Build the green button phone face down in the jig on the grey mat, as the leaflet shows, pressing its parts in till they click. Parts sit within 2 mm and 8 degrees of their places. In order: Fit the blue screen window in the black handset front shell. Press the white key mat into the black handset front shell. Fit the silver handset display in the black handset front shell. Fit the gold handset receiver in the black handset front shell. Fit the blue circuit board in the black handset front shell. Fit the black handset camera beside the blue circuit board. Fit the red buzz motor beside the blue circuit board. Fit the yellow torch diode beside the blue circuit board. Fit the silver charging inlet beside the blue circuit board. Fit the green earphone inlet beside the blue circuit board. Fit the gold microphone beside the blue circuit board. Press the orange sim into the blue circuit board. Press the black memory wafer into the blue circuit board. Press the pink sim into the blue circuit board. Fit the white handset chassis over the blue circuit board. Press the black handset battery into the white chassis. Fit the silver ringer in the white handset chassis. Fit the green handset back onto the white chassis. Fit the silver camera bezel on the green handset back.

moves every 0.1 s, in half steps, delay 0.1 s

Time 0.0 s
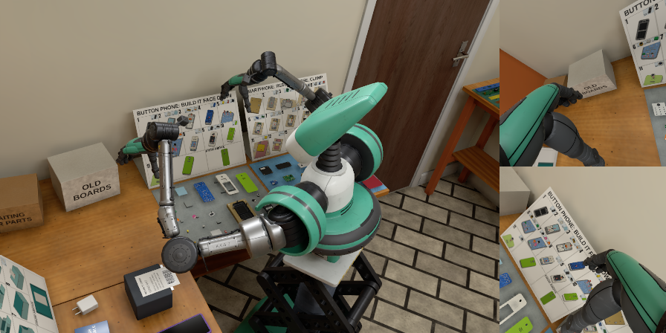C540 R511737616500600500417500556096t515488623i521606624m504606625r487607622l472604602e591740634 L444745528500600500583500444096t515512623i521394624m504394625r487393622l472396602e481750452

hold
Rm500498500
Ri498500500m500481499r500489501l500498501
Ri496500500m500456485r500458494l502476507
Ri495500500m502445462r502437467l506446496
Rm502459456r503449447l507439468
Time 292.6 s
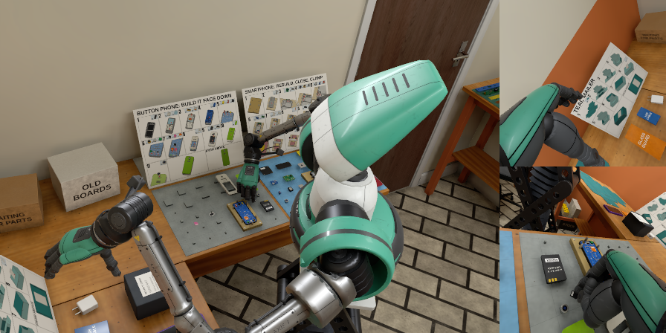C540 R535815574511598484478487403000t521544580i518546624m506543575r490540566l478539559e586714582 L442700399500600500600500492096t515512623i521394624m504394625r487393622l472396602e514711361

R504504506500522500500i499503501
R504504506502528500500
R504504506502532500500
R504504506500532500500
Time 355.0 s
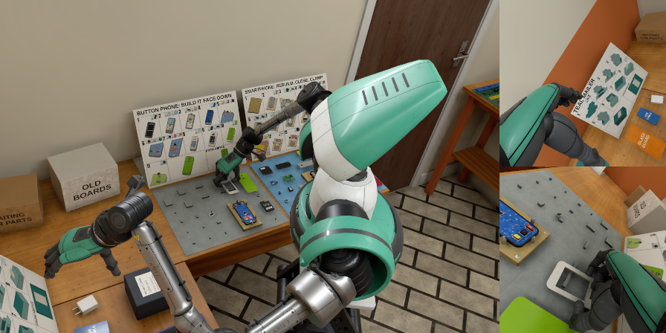C540 R509817593500600495416497446027t516518607i516575607m506544572r490540564l479539557e575706585 L442700399500600500600500492096t515512623i521394624m504394625r487393622l472396602e514711361

R500498500t501506498m500500497l501500498
R500494500m500500497r500500497l500500498
R500492500
R500488500m500500497r500501497l500500498
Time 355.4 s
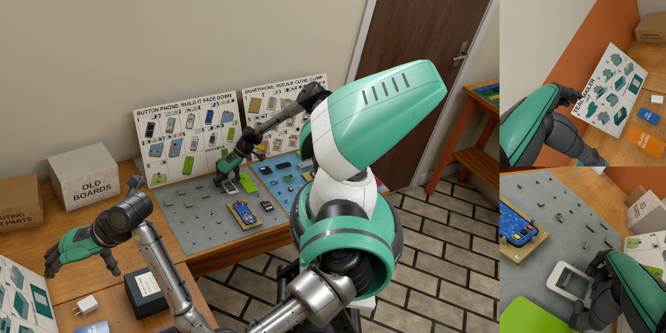C540 R509817593500600496416497446026t516518607i517575607m506544568r490540560l479539554e575705585 L441700399500600500600500492096t515512623i521394624m504394625r487393622l472396602e514711361

R500482498
R500482498m500500497r500501498l500501498
hold
Rm500501498r500501498
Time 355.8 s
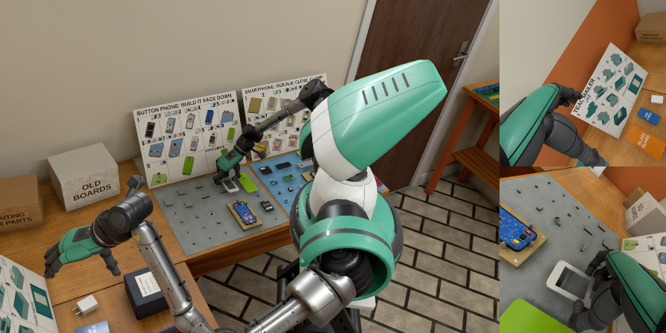C540 R509814593500600496416497446026t517518607i517575607m506544565r490541558l479540552e576703586 L441700399500600500600500492096t515512623i521394624m504394625r487393622l472396602e514711361

hold
Ri500495499r499501499l500501499
R502492494
R507476486498500498500
R514468471498502496500
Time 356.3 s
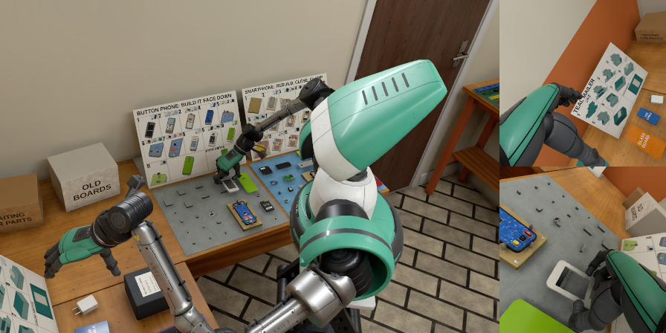C540 R510813592500600495416497446027t517518607i516576608m506545563r490542556l478541551e577701586 L441700399500600500600500492096t515512623i521394624m504394625r487393622l472396602e514711361

R524474452498504496500
R533486430498504496500
R538492419498506496500
R541496411498504496500
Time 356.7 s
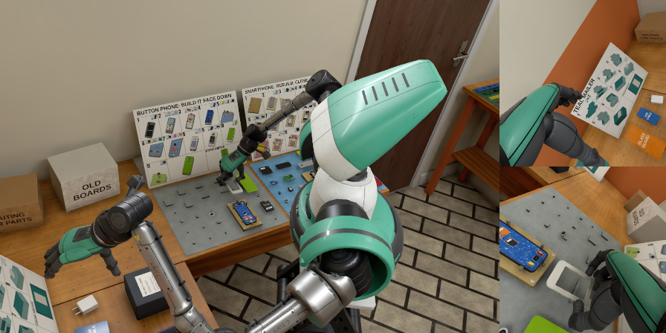C540 R515808581503600494415499448027t517518607i516576608m506545563r490542556l478541551e582692587 L442700399500600500600500492096t515512623i521394624m504394625r487393622l472396602e514711361

R543500409498504496500
R540502413498504494500
R536504422498504494500
R527508438498504496500
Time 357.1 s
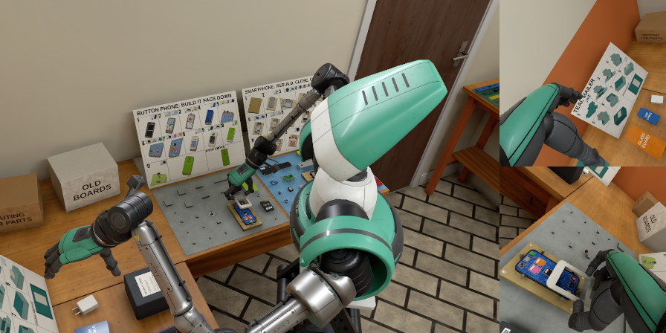C540 R524808563506600494413502451027t517518607i516576608m506545563r490542556l478541551e584688586 L442700399500600500600500492096t515512623i521394624m504394625r487393622l472396602e514711361

R519512459498504498500
R510510477498502498500
R505506490
hold
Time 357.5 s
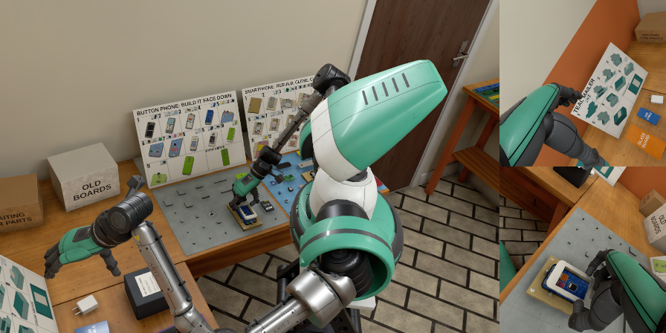C540 R527810555508599493412504453027t517518607i516576608m506545563r490542556l478541551e584690586 L442700399500600500600500492096t515512623i521394624m504394625r487393622l472396602e514711361

hold
R500500500500498494500
R498502498503498490500
R500504496503498490500
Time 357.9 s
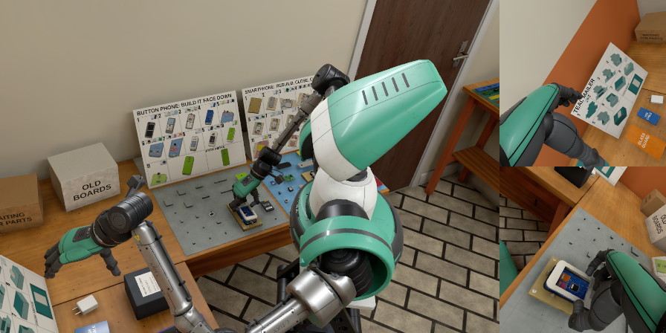C540 R527810555509599493412505452027t517518607i516576608m506545563r490542556l478541551e584689586 L442700399500600500600500492096t515512623i521394624m504394625r487393622l472396602e514711361

R498506498
R500506500
R500506500
R500506500
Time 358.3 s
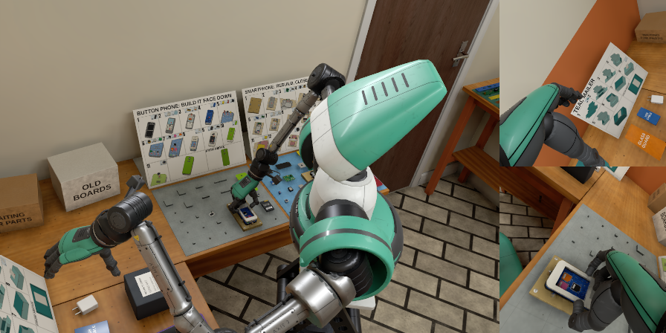C540 R527811555514599494413509452027t517518607i516576608m506545563r490542556l478541551e581690587 L441701399500600500600500492096t515512623i521394624m504394625r487393622l472396602e514711361

hold
R500502500
hold
hold
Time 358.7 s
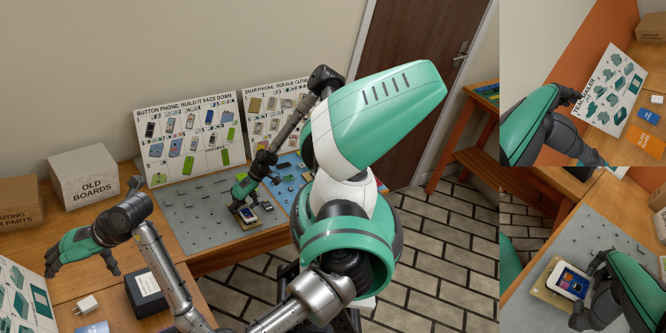C540 R527812555514599494413509452027t517518607i516576608m506545563r490542556l478541551e581690587 L441700399500600500600500492096t515512623i521394624m504394625r487393622l472396602e514711361

R500502500
R500504500502502502500
R502504500
hold
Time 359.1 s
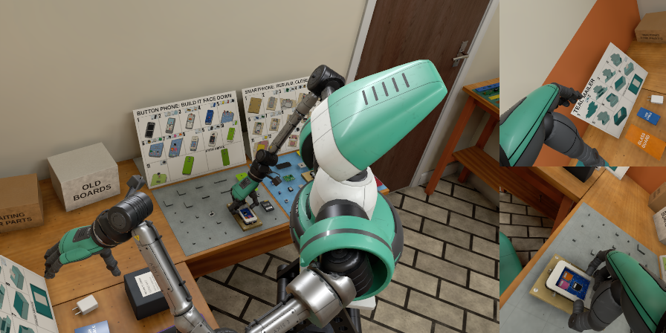C540 R527813555513599495412509452027t517518607i516575607m506545563r490542556l478541551e581691587 L442700399500600500600500492096t515512623i521394624m504394625r487393622l472396602e514711361

R500502500
hold
hold
hold
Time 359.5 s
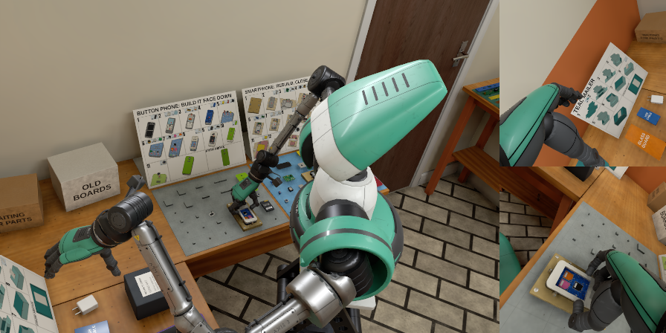C540 R527813555512599495412509452027t517518607i516575607m506545563r490542556l478541551e581691587 L442700399500600500600500492096t515512623i521394624m504394625r487393622l472396602e514711361

hold
Rt500504499i500496500r500501500
R500500500500500498500t500501500i500499500
Rt500499500i500501500r500499500
Rt499499500r500499500
Rt499498501i500502500
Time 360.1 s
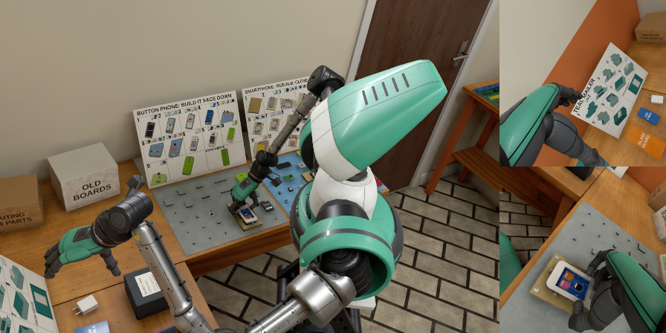C540 R527813555513599495413509452028t516517607i516577608m506545563r490542556l478541551e581691587 L441700399500600500600500492096t515512623i521394624m504394625r487393622l472396602e514711361

Rt500497502i500502501
Rt500498501
Rm500499505r500500503l500500503
Rm500498507r500499504l500499503
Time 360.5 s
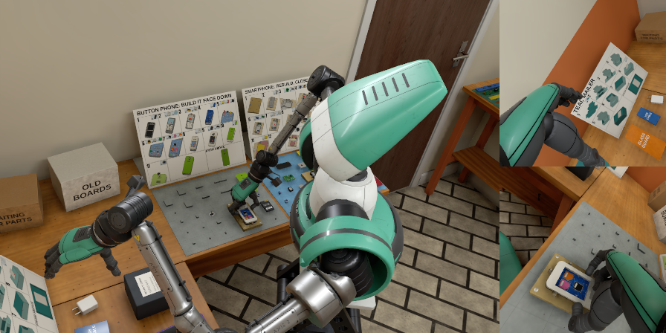C540 R528813555513599495413509452032t516515609i516578609m506545564r490542557l478541551e581691587 L442700399500600500600500492096t515512623i521394624m504394625r487393622l472396602e514711361

R500496498m500498508r500499508l501498506
R500492498m500500506l500499504
R500490500m500501504l500500503
R500490500r500500502l500500502
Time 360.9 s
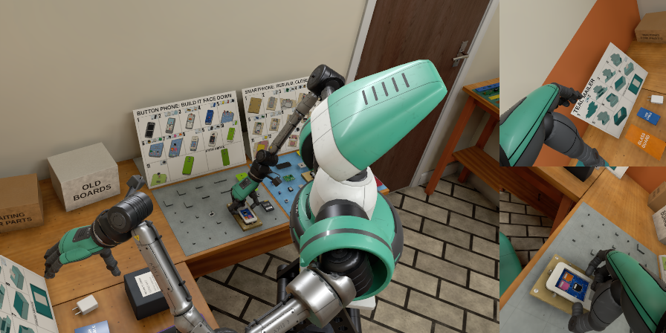C540 R527812555513599495413509452031t516515608i516578609m506543573r490540564l478540557e581690587 L441700399500600500600500492096t515512623i521394624m504394625r487393622l472396602e514711361

hold
Rm500500501r500500501
Rl501500501
hold
R502498502t500502498i500498499
R500496506498502504500t501508498i501492499l500500501
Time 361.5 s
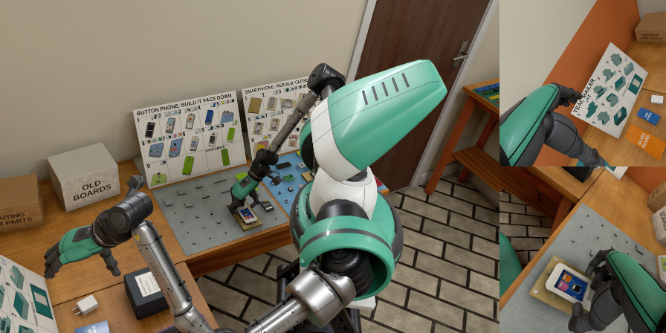C540 R527811555513599495413509452031t516515608i516578609m506544574r490540566l479539559e581689587 L441700399500600500600500492096t515512623i521394624m504394625r487393622l472396602e514711361

R495496510493504508500t501511498i501489499
R493496512491504509500t501511499i501488500
R495496512493504510500t501508500i501489500
R495494512493504510500i501495500
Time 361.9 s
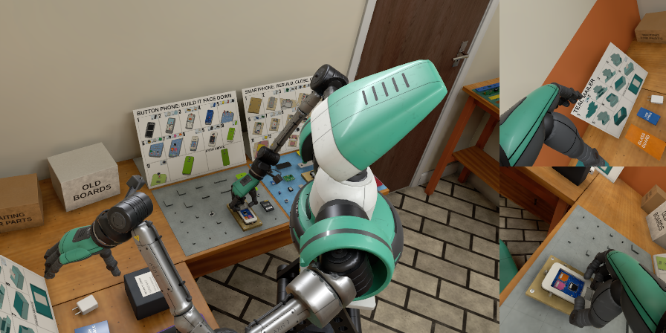C540 R526811557508599490411503454014t517526606i517566608m506544574r490540566l478539560e584690586 L442700399500600500600500492096t515512623i521394624m504394625r487393622l472396602e514711361

R493496512493504508500t500503500i500496500
R495502508496502506500t500501500
R498508502t500499499i501494498m500500499r500500499l500500499
R500510500t500499500i500499500m499500500r500500501l501500500
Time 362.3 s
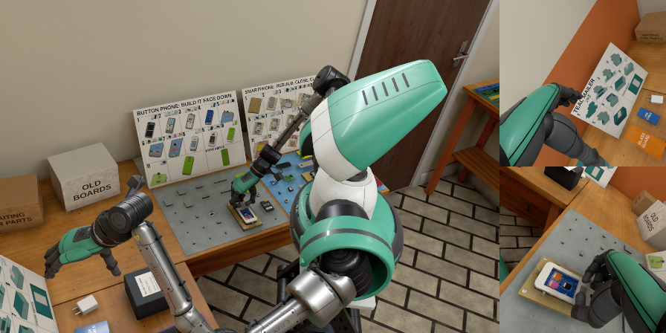C540 R525810558503599487410497456007t517530607i518562608m506544574r490540566l478539560e585691586 L442700399500600500600500492096t515512623i521394624m504394625r487393622l472396602e514711361

R500510500t500501499i500499499r500500501
R500510500t501507498i501496498m500500498r500500499l500500499
R500510500t500502500i500501500m501500500r500499500l500499500
R500508500t500501500i500500501r500500499l500499500
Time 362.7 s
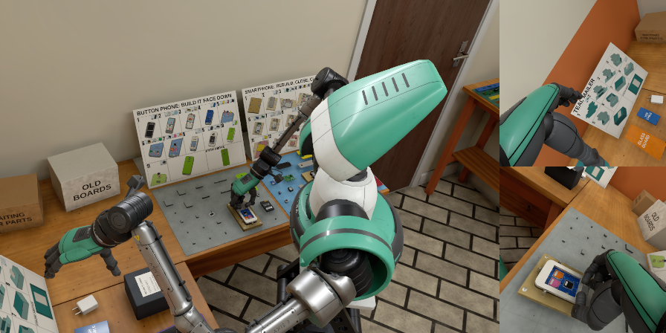C540 R525813558503599486410497456002t518533605i519557606m506544573r490540566l479539559e584693586 L442700399500600500600500492096t515512623i521394624m504394625r487393622l472396602e514711361

R500506500t499499501i499504502m500500502r500500501l500500501
hold
hold
R500498502t500499502i499503501
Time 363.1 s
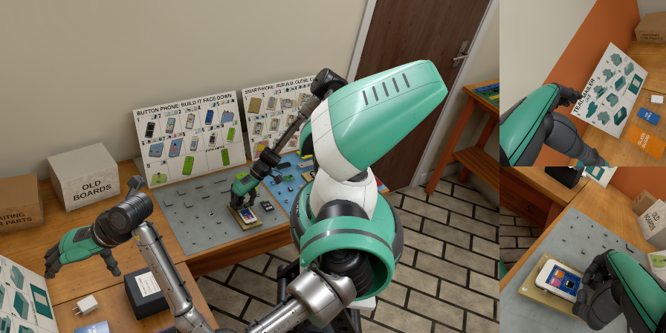C540 R525813558503599487410497456002t518534605i518559607m506543574r490540566l478539560e584693586 L442700399500600500600500492096t515512623i521394624m504394625r487393622l472396602e514711361

R500492502t500498503i499504502
R500488500
R500484500t500499501i499500500
R500480500t500500499i500498499
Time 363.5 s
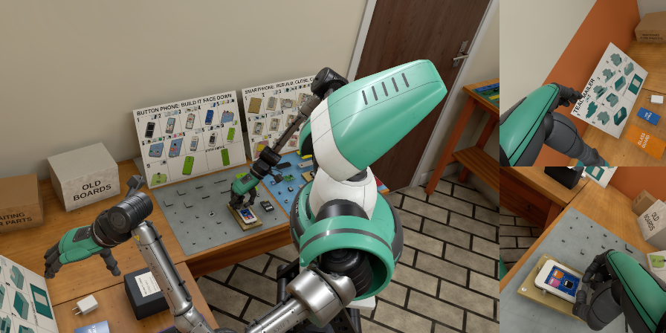C540 R525811558503599487410497456006t517532607i518563609m506544575r490540566l478539560e585692586 L441700399500600500600500492096t515512623i521394624m504394625r487393622l472396602e514711361

R500478498t500501499
R500484500
hold
hold
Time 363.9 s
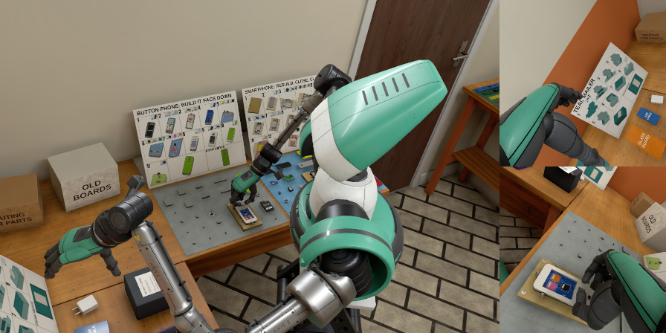C540 R525808558503599487410497456004t517533606i518561608m506544575r490540566l478539560e586689586 L442700399500600500600500492096t515512623i521394624m504394625r487393622l472396602e514711361

hold
R512500503502500500500t500493501i499506500
R527500510502498500500t499489500i499511499
R553504522502496498500t499489501i499512500
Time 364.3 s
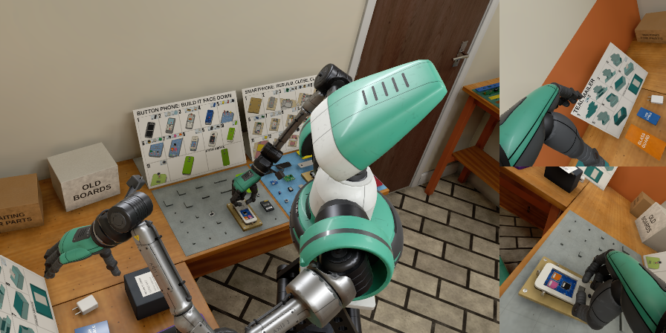C540 R528808559503599487411497455012t517528607i517566608m506544575r490540566l478539560e587688586 L441701399500600500600500492096t515512623i521394624m504394625r487393622l472396602e514711361

R572510531504496498500t499492501
R584510534504496500500t500496499
R584508534504496500500e531486494
R564514527t500500499e522498496
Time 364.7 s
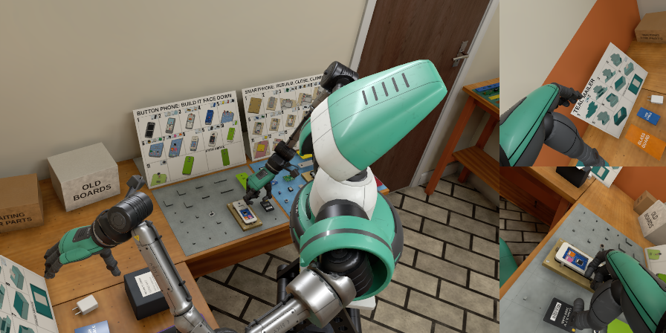C540 R543810566504599490412499453024t517520606i517574608m506544575r490540566l478539560e592685585 L442701399500600500600500492096t515512623i521394624m504394625r487393622l472396602e514711361

R539520517502498500500
R520518507
R506506502502498498500
R500500500
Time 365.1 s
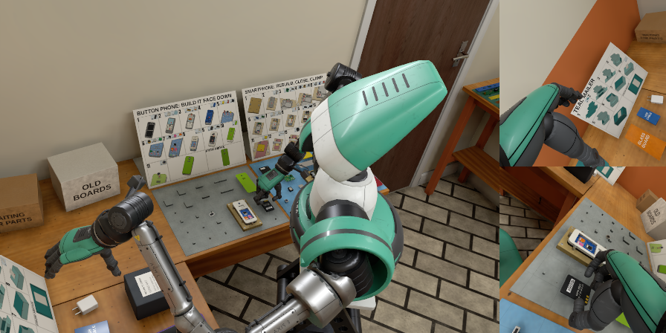C540 R549813569504600492412499452023t517520606i517574608m506544575r490540566l478539560e593686585 L441700399500600500600500492096t515512623i521394624m504394625r487393622l472396602e514711361

hold
hold
R500512498
R500522496498500502500
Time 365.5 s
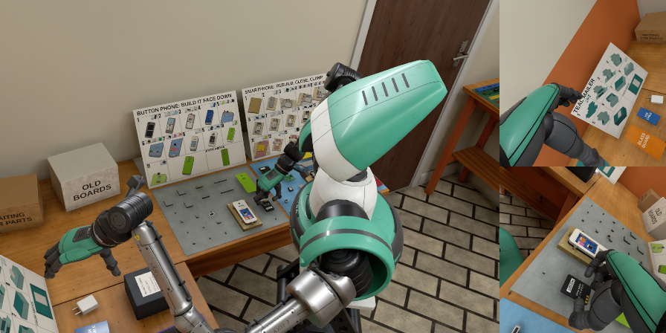C540 R549814569505600492412500452023t517520606i517574608m506544575r490540566l478539560e593687585 L442700399500600500600500492096t515512623i521394624m504394625r487393622l472396602e514711361

R498520496
R500512500
hold
R500500500
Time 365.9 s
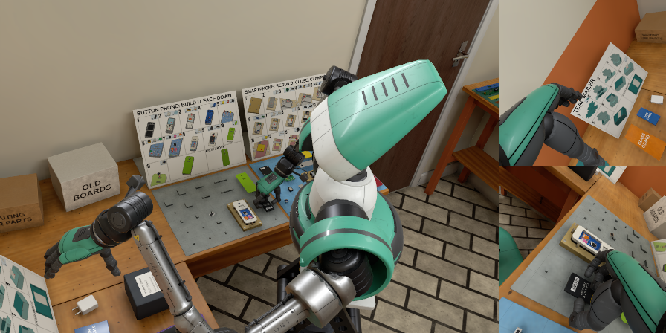C540 R548817568504600491412499452023t517520606i517574608m506544575r490540566l478539560e591690586 L441700399500600500600500492096t515512623i521394624m504394625r487393622l472396602e514711361

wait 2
Rt500503500i500497500
Rt500505500i500495500
Ri500495500
Ri500495500
